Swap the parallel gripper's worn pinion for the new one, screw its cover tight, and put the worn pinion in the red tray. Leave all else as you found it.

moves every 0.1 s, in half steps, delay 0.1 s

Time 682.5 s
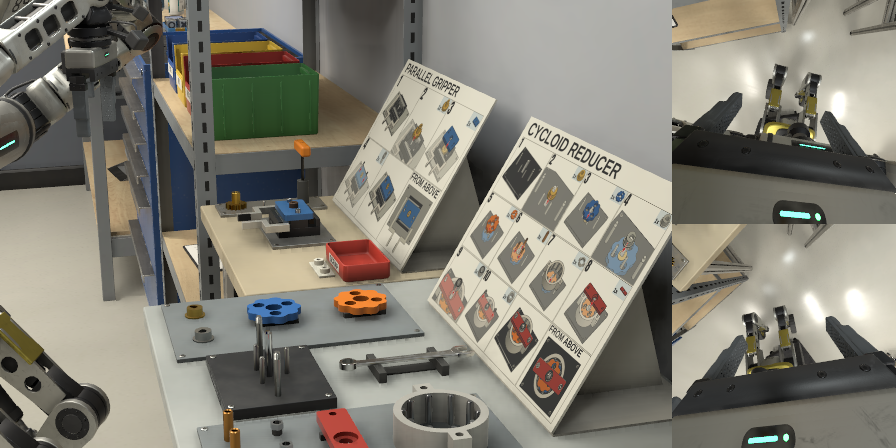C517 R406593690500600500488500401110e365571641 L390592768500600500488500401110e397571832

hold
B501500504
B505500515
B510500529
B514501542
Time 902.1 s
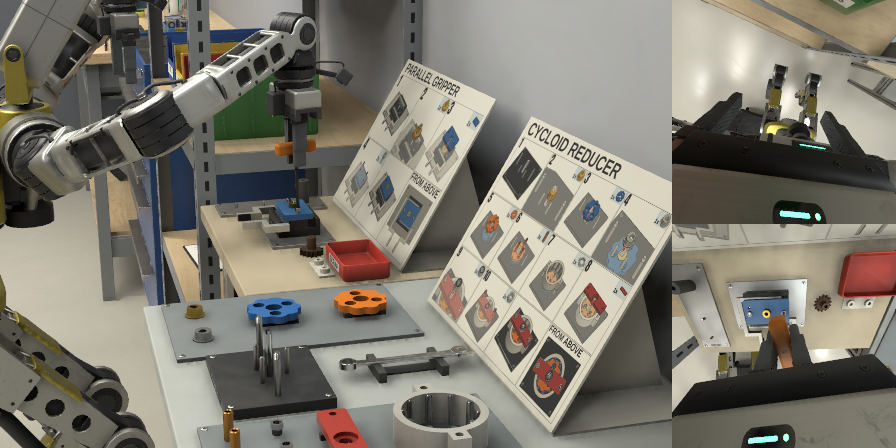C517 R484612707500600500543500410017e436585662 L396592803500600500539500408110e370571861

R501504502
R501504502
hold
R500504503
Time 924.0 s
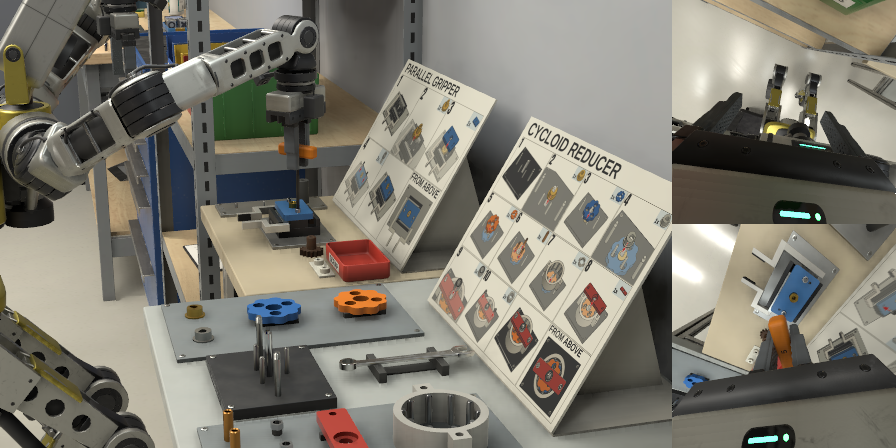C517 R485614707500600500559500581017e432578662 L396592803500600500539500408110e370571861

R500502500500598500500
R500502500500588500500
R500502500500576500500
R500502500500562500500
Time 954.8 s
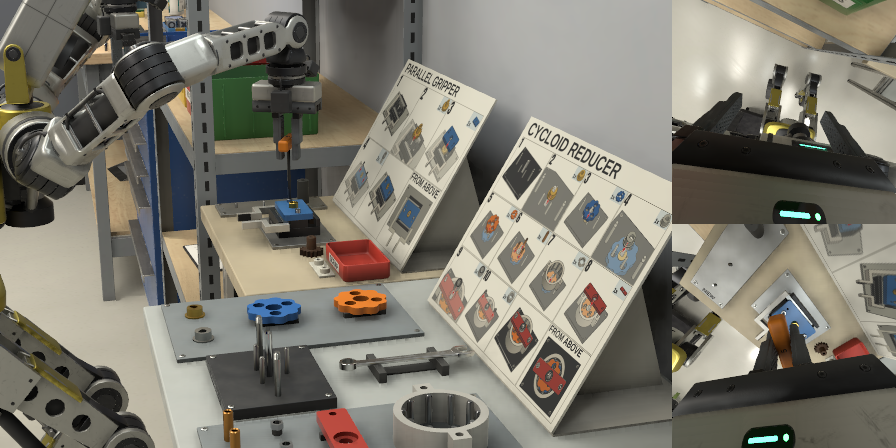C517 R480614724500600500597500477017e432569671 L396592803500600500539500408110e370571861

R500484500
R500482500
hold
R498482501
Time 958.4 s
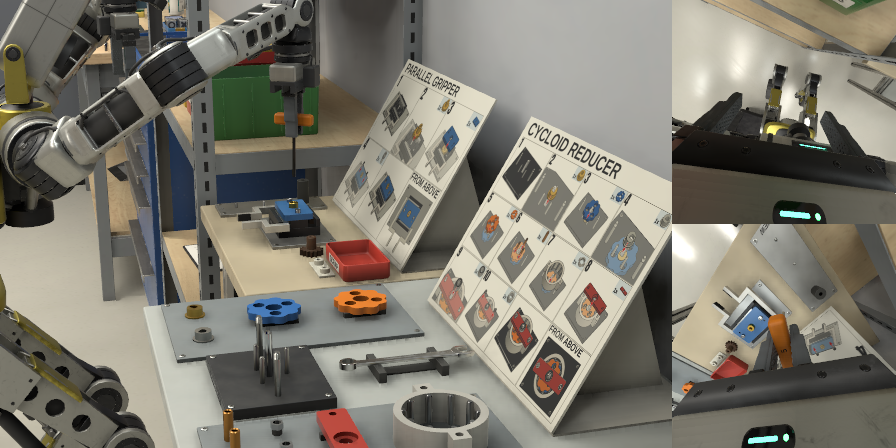C517 R482607739500600500522500598017e439570684 L396592803500600500539500408110e370571861

R501500512502464499500
R499498513502464499500
R500500514500464500500
R500500514500462500500
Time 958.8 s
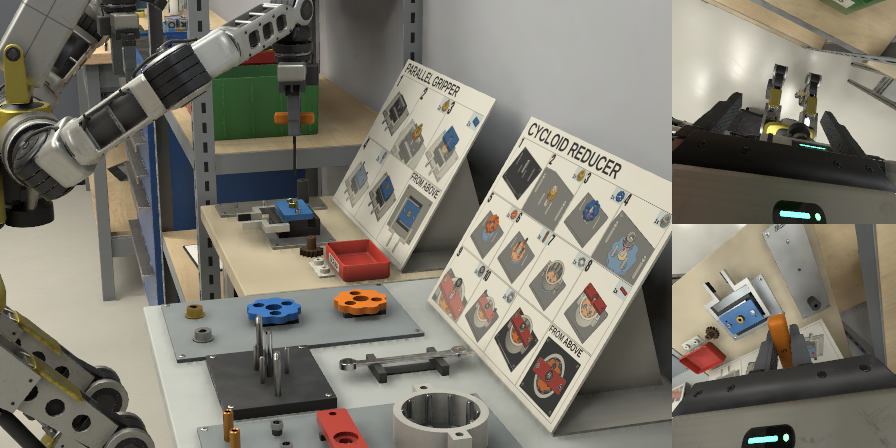C517 R482607742501600500494500600017e441571686 L396592802500600500539500408110e370571861

R502500513500464500500
R504500512500464500500
R504502512500464500500
R502502513500464500500e501498512
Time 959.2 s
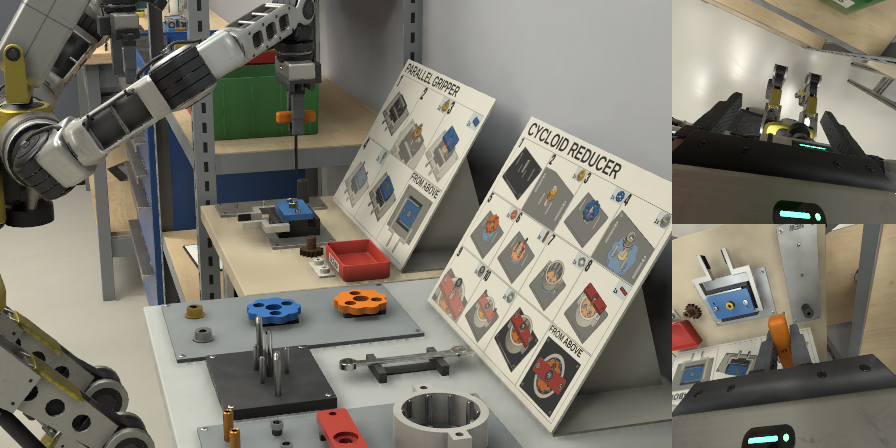C517 R483607744501600501466500594017e442572688 L396592803500600500539500408110e370571861

R502502513500464500500
R502502513500464500500
R502502513500464500500
R500502514500464500500
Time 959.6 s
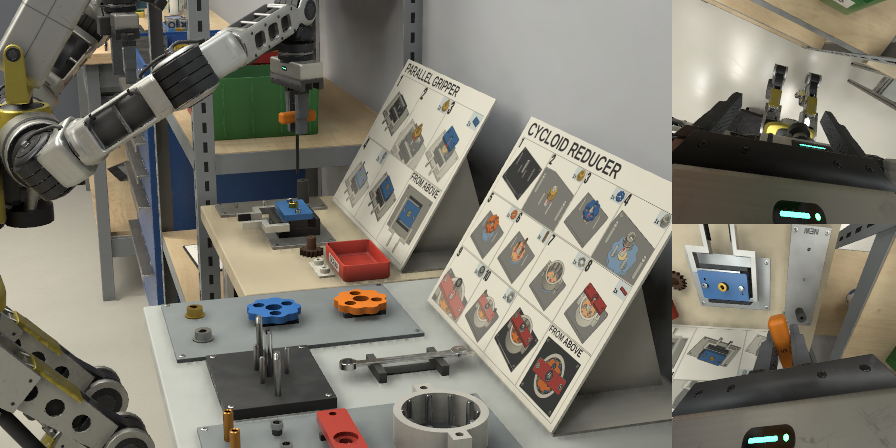C517 R484608747500600501441500581017e443573691 L396592803500600500539500408110e370571861

R500500514500464500500
R501500512500464500500
R504502512500464500500
R504504512502464499500
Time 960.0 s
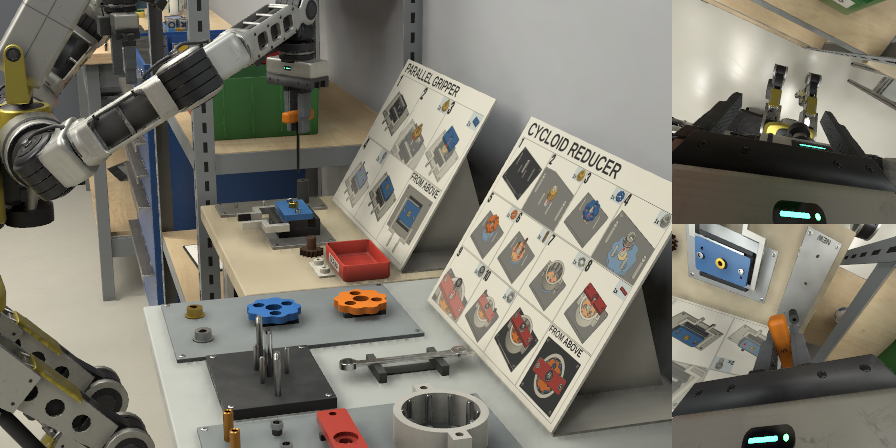C517 R484608750500600501421500561017e444574694 L396592803500600500539500408110e370571861

R502504513502464499500
R500504514500464500500
R499504513500464500500
R501502512500464500500
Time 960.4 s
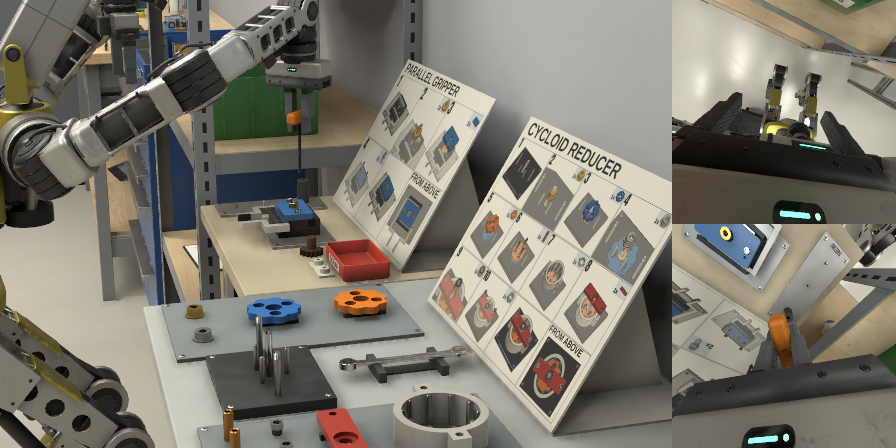C517 R484609753500600501407500536017e445575696 L396592803500600500539500408110e370571861

R501504512500464500500
R501506512500464500500
R503506510500466500500
R503504510500468500500
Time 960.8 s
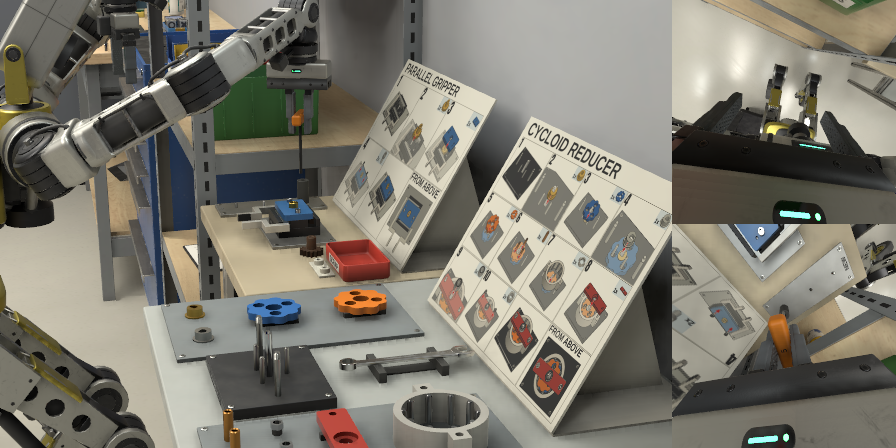C517 R484610756500600501400500509017e446577698 L396592803500600500539500408110e370571861

R501506509500472500500
R502506506500474500500
R501506504500476500500e500498503
R499506506500480500500
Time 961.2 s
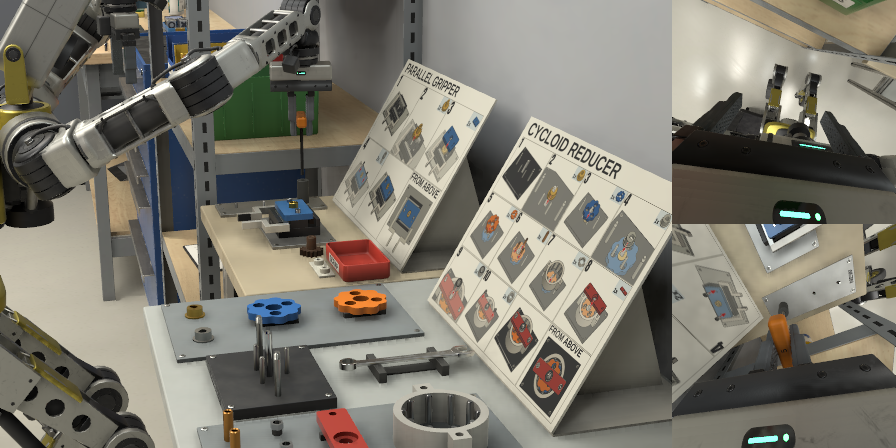C517 R485611757499600501401499489017e447577699 L396592803500600500539500408110e370571861

R499506506500484500500
R500506503500486500500
R500504500500488500500
R502502499500490500500
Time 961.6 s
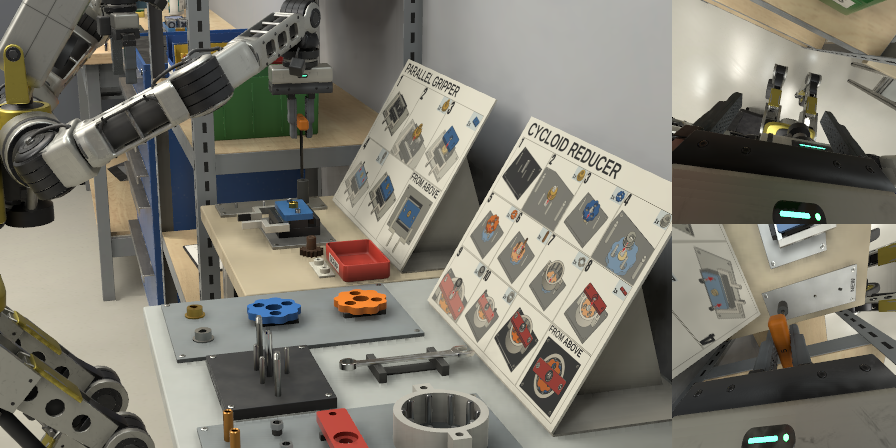C517 R484612758499600501403500477017e447578699 L396592803500600500539500408110e370571861

R502502499500494500500
hold
R500500500500498500500
hold
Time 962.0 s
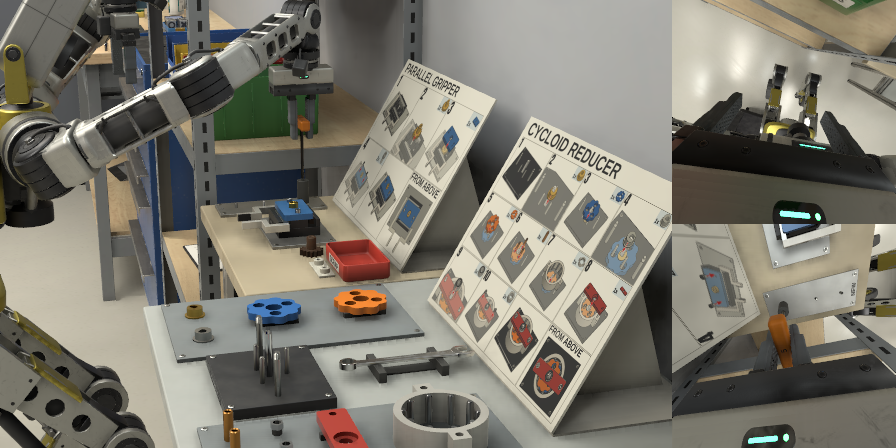C517 R485613758499600501403500474017e447578699 L396592803500600500539500408110e370571861

hold
R499500498503500500500
R500502500
hold
R500502500
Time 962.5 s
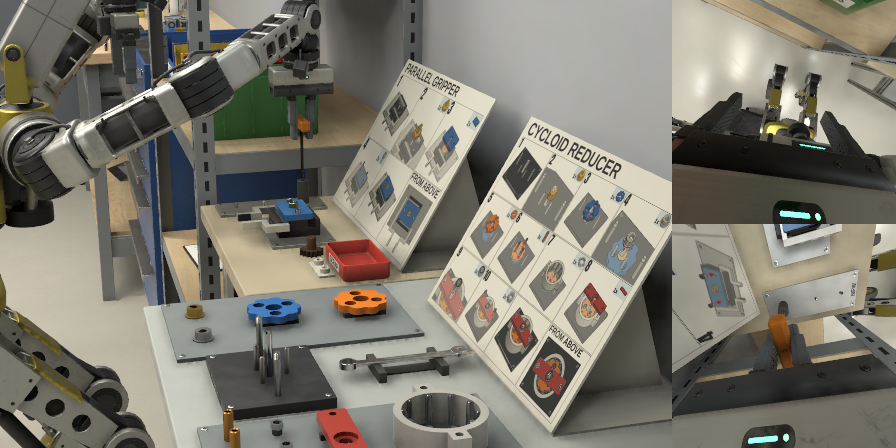C517 R485613758499600502403500474017e448578699 L396592802500600500539500408110e370571861

R500504500
R500504500
R500504500
R500506500
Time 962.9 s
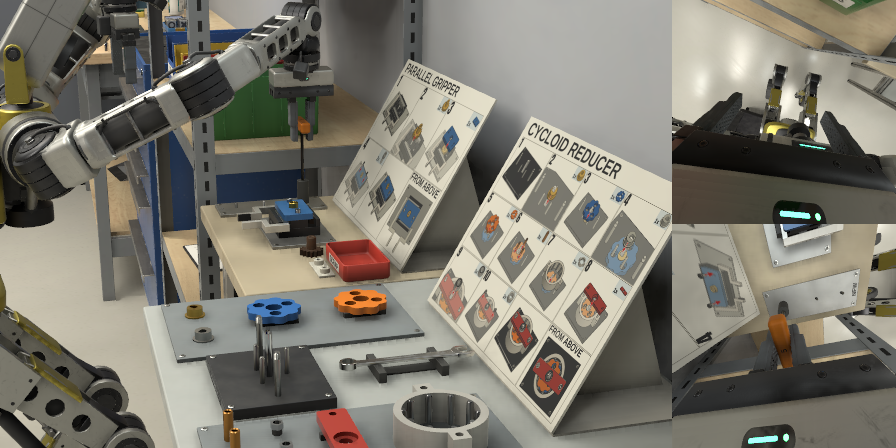C517 R485614758499600502403500474017e448579699 L396592803500600500539500408110e370571861

R500506500
R500504500
R500502500
hold
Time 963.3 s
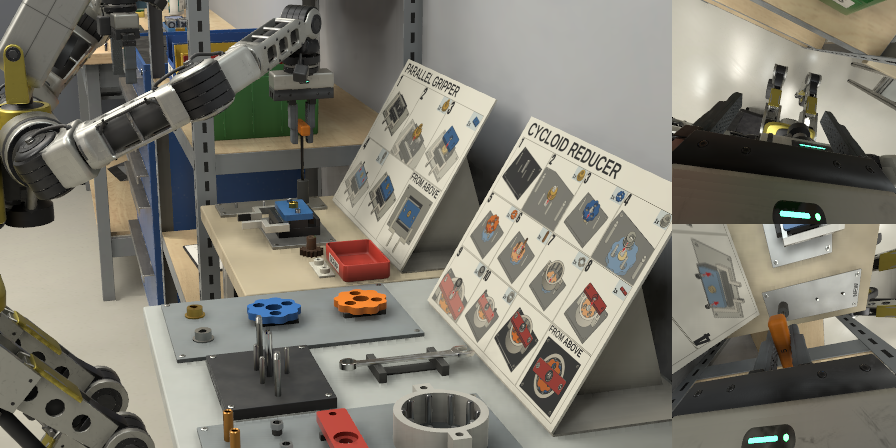C517 R485615758499600502403500474017e448579698 L396592803500600500539500408110e370571861

hold
R500502500
R500506500
R500512500
R500516500
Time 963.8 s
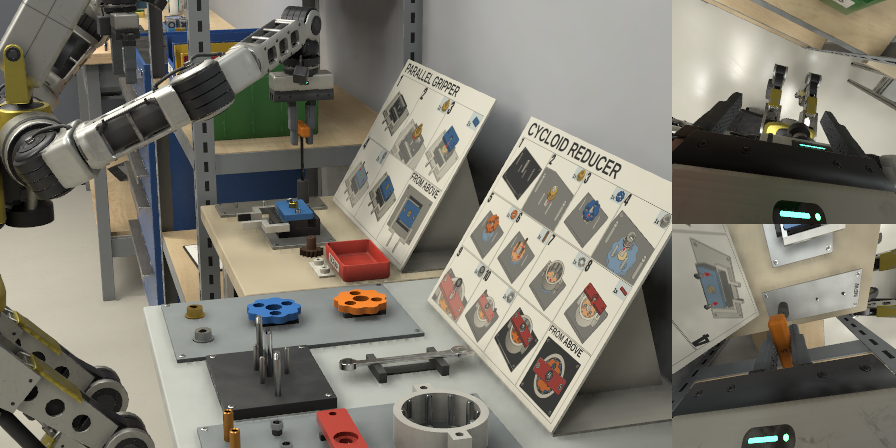C517 R485616758499600502403500474017e448579698 L396592803500600500539500408110e370571861

R498518501
R498520501
R500520500
R500518500
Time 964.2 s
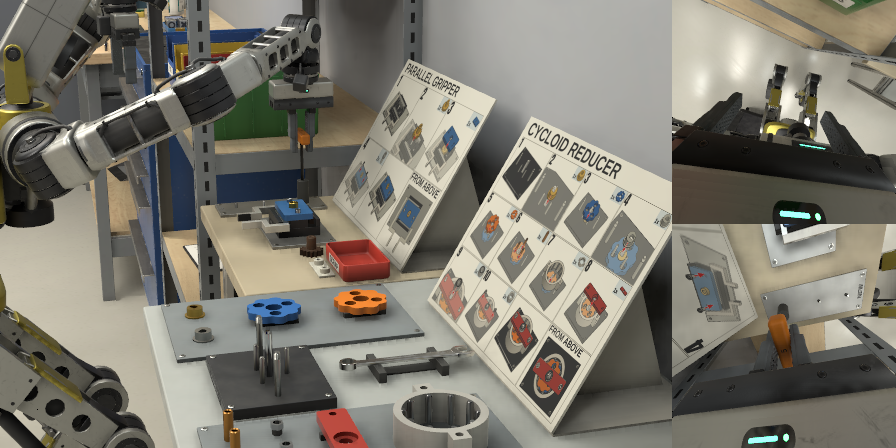C517 R485620758499600502403500474017e449582697 L396592803500600500539500408110e370571861

R500514500
R500512500
R500510500
R500508500
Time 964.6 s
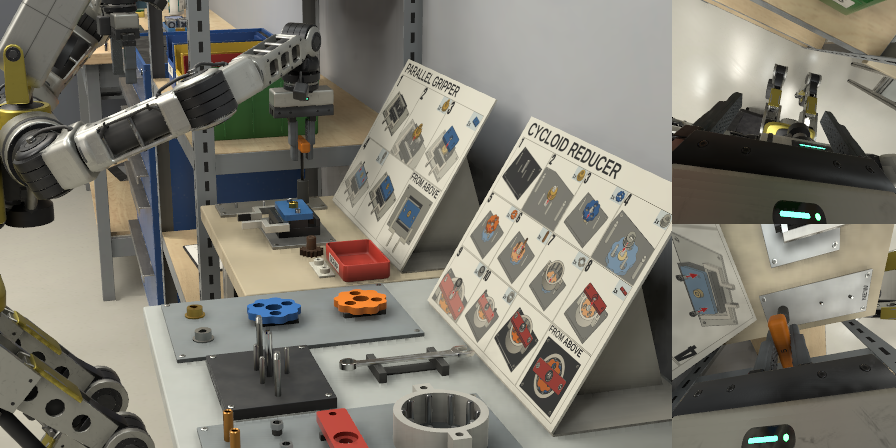C517 R485623758499600502403500474017e449583696 L396592803500600500539500408110e370571861

R500506500
hold
hold
R502500499
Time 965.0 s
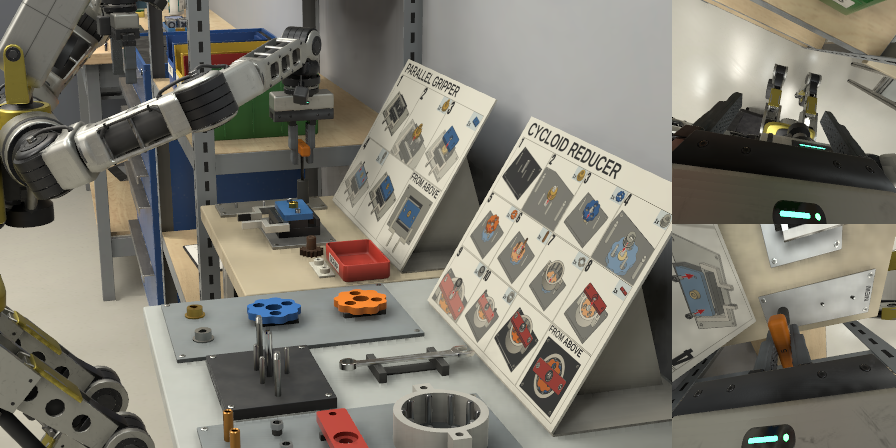C517 R485624758499600502403500474017e449583696 L396592803500600500539500408110e370571861

hold
R500500500
R500500500500500500539
hold
hold
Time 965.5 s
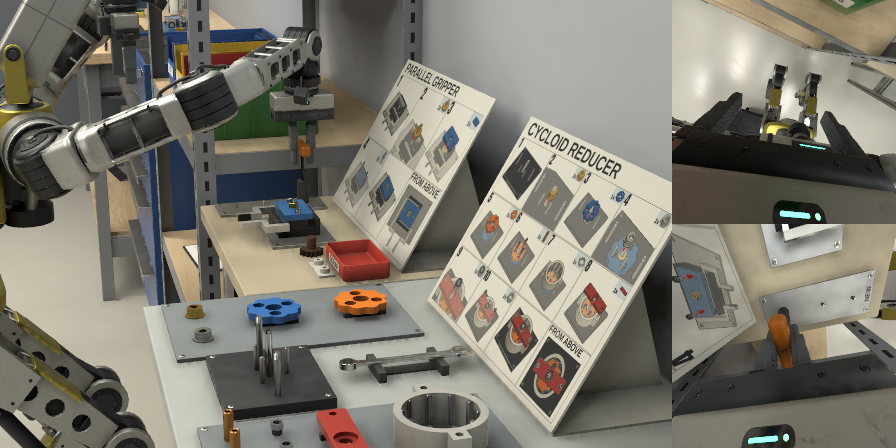C517 R485624758499600502403500474041e449583696 L396592803500600500539500408110e370571861

hold
hold
hold
R501500494
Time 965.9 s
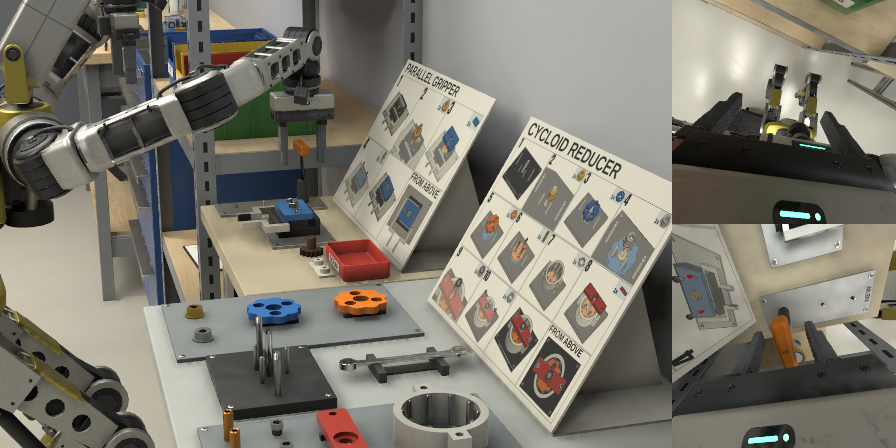C517 R485624758499600502403500474056e449583696 L396592803500600500539500408110e370571861

R502498486
R506496471
R507494458
R511494446
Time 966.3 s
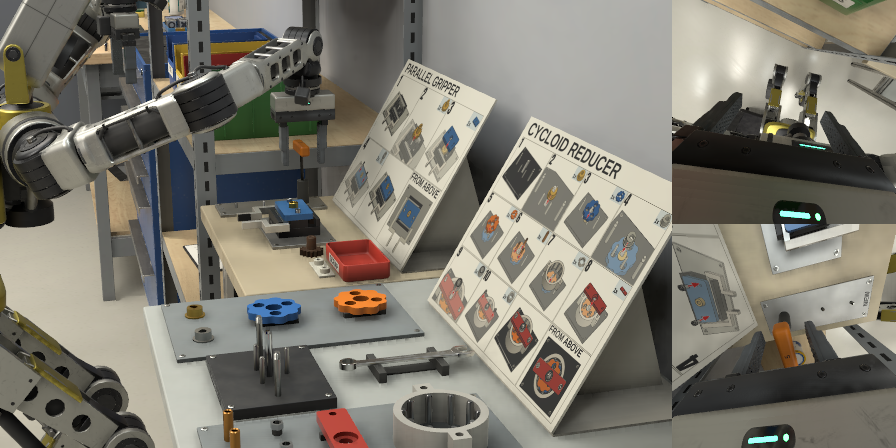C517 R486624753499600502403500474056e449584691 L396592803500600500539500408110e370571861

R514494436
R512494430
R511494429e484500453
R510494427
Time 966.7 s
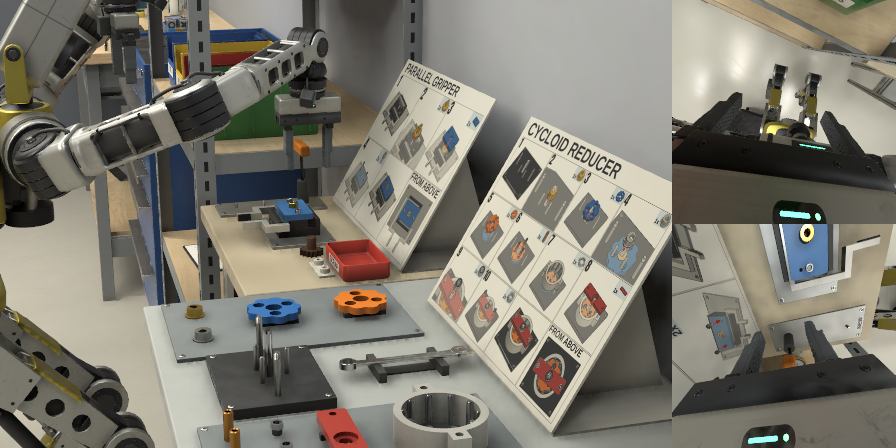C517 R489623739499600502403500474056e446585681 L396592803500600500539500408110e370571861

R507496427497500500480
R505500428
R505502431
R504502429
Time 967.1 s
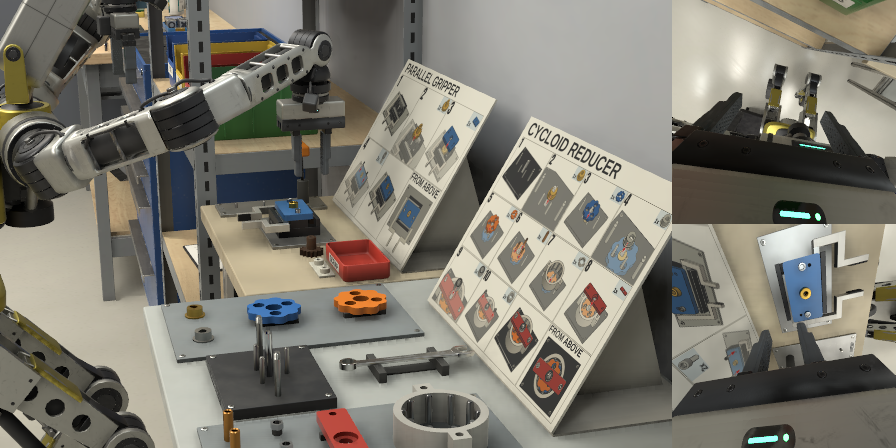C517 R490622723500600501403500474036e442587671 L396592803500600500539500408110e370571861

R504504429
R501508428
R500512427
R500516427
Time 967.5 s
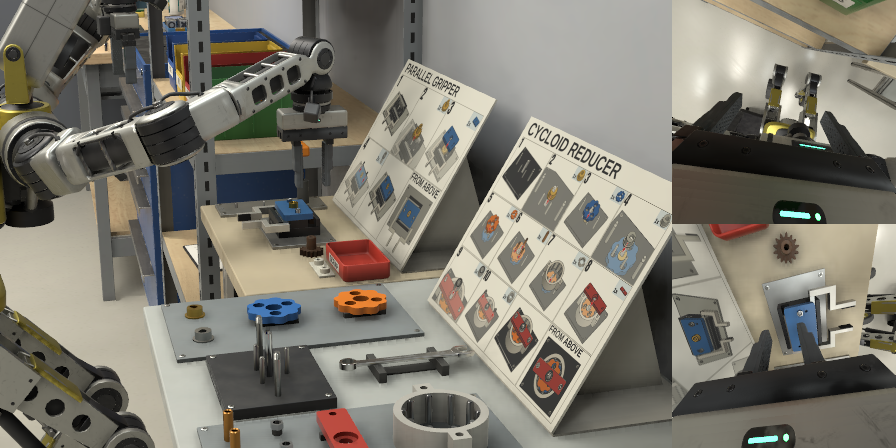C517 R491623709500600501404500474036e439590664 L396592803500600500539500408110e370571861

R497520431
R498526435
R497532441497500500500
R499536457
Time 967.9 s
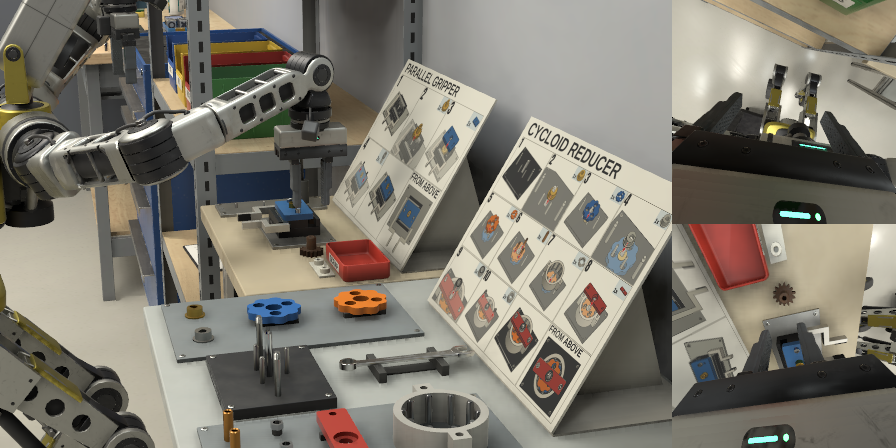C517 R491628692500600501403500474036e433596653 L396592803500600500539500408110e370571861

R500536473
R501528487
R499520496
hold
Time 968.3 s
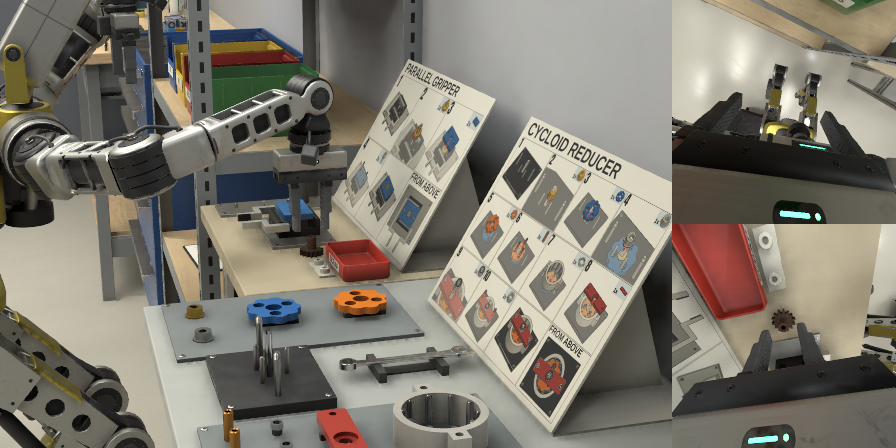C517 R491635686500600500404500474036e431599651 L396592803500600500539500408110e370571861

R500502500
hold
hold
R500504500500502500491
R500508500e496496498
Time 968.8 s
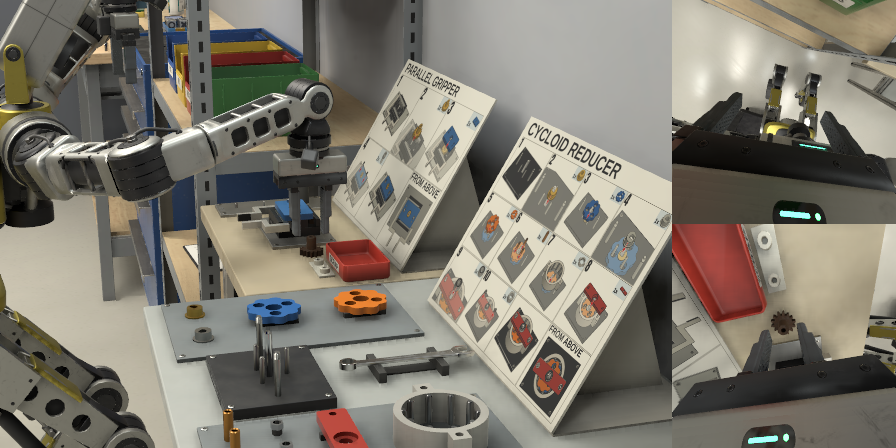C517 R491636686500600500403500474036e431600651 L396592803500600500539500408110e370571861

R499514498500500500500
R500514500
R502516499
R500514497
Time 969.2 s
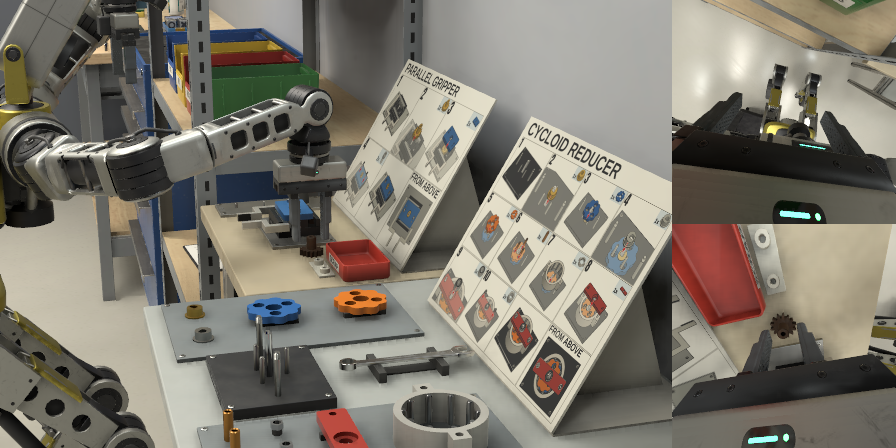C517 R491639686500600500403500474032e430600650 L396592803500600500539500408110e370571861

R500512497
R500508500
R500504500
R500502500
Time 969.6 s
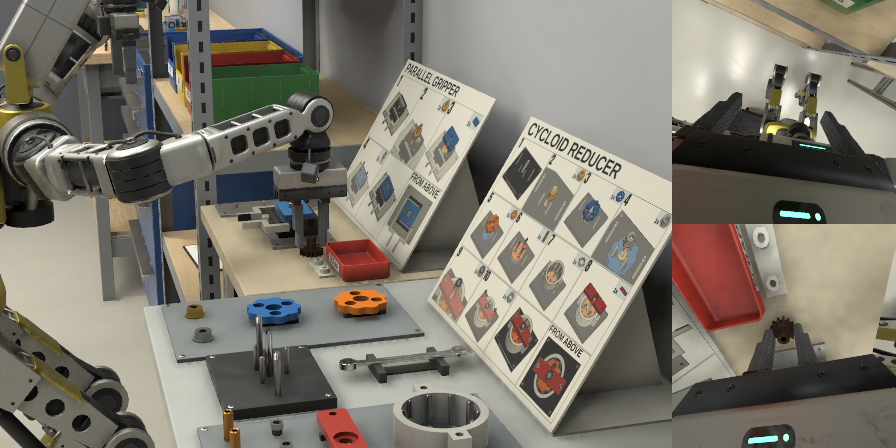C517 R491641686500600500403500474027e430600650 L396592803500600500539500408110e370571861

R500500500500500500473
R500500500
hold
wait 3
R500494500
